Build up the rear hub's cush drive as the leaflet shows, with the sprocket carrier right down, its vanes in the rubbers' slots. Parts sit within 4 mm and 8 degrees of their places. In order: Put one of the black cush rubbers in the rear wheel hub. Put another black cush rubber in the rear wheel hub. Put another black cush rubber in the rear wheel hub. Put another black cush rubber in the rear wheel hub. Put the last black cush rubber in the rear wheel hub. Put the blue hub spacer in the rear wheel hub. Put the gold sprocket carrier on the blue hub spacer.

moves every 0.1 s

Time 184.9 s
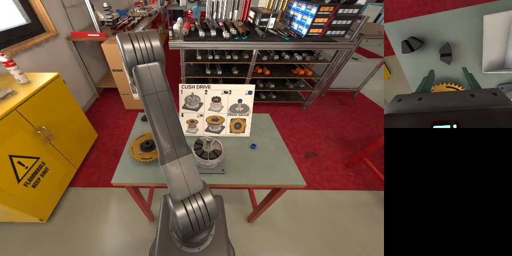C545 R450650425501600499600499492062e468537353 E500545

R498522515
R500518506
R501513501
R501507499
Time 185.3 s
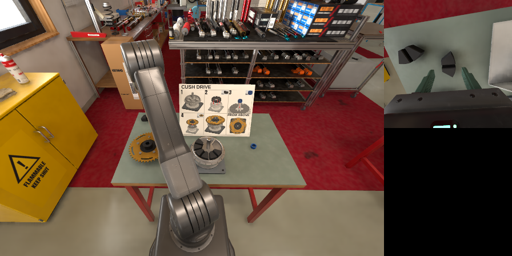C545 R449658430500600500600500493062e466543358 E500545

hold
hold
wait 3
R501498499
hold
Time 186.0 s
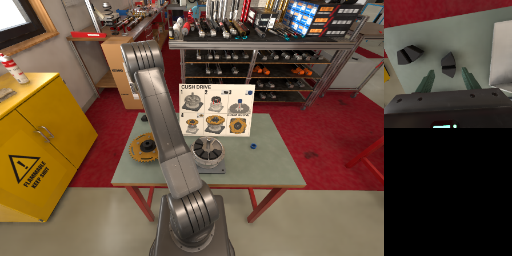C545 R449659430500600500600500493062e466543358 E500545

hold
hold
R502506499500500500497
R502512499500500500494
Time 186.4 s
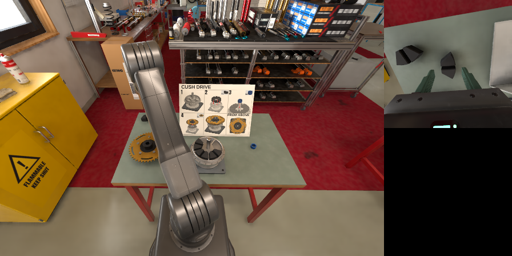C545 R450661430500600500600500493062e466544359 E500545

R502515499
R502515499
R502512499
R501509499
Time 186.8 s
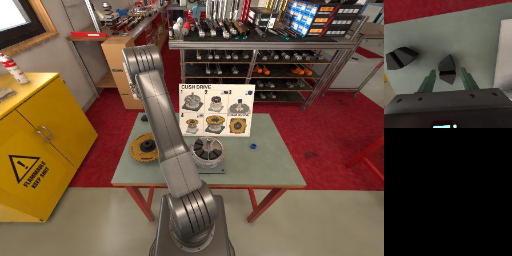C545 R450667430500600500600500493056e465547361 E500545

hold
hold
R501499499500501500474
hold
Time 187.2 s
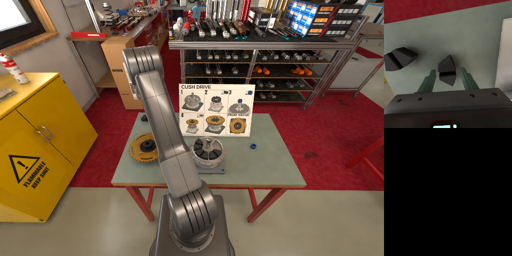C545 R450668430500600500600500492056e465548362 E500545

hold
hold
hold
hold
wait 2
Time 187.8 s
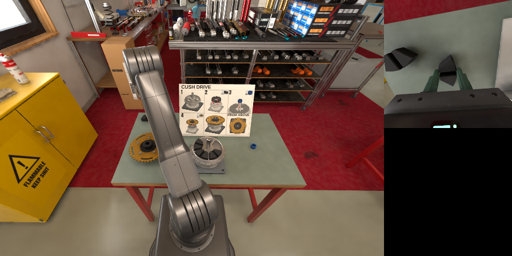C545 R450668430500600500600500492039e465548362 E500545

R500492500
R500485499
R501477498501499500500
R502471496500497500500
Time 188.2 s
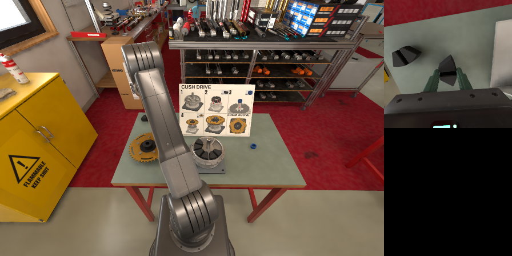C545 R450661429500600500600500494039e466545359 E500545

R504467488500493500500
R507468480500489500500
R508473475500485500500
R507478473500484500500
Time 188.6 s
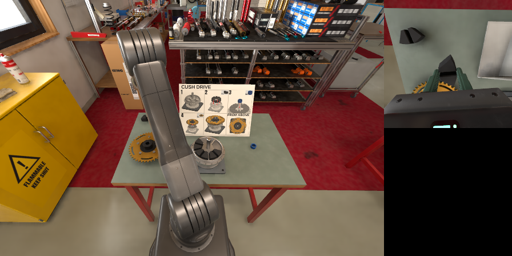C545 R453648421500600501599500512039e469535350 E500545

R507481473500484500500
R507482473499484500500
R507482473499483500500
R507482473500483500500
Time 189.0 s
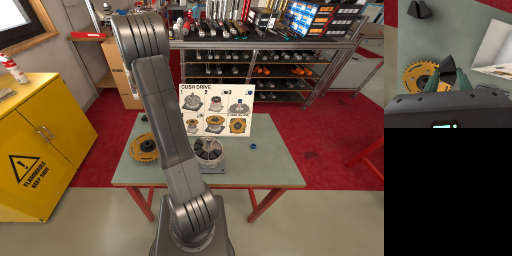C545 R456640409500600500593500537039e473526339 E500545

R509482473500484500500
R511483474500484500500
R515485476500484500500
R520487478499484499500
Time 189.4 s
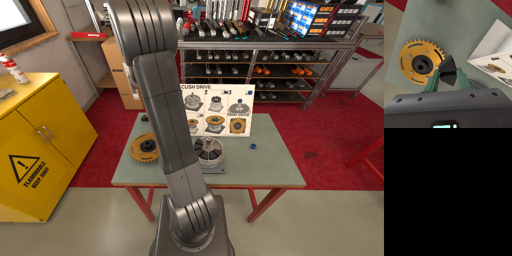C545 R461633398500600501581500559039e479519328 E500545

R526489480499484499500
R530491482500484500500
R532491483500484500500
R533492483500484500500
